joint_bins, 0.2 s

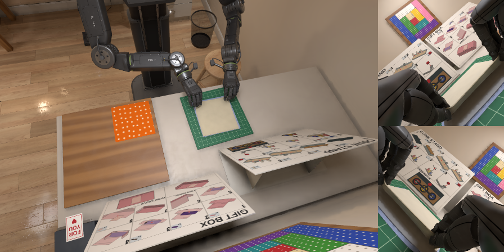R joints 37 9 -79 93 -30 -65 78, 511 112 883, 54 15 -83, 80 22 56, 0, tips 14 33 106, 19 41 105, 2 38 105, -10 38 102, -23 39 92. L joints -7 41 -15 113 10 -23 29, 511 239 885, 54 -14 -83, -80 21 -56, 0, tips 12 -33 105, 16 -41 105, 3 -43 107, -11 -39 102, -23 -40 92. Torso joints 769. Base. Camera 911 -91 1633, -37 16 -91, 26 96 6

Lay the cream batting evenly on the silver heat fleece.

128 128 128 129 128 128 128 0 128 128 128 128 128 128 128 128 128 128 128 128 128 128 128 127 128 129 129 128 128 128 1 128 128 128 128 128 128 128 128 128 128 128 128 128 128 128 128 128 128 128
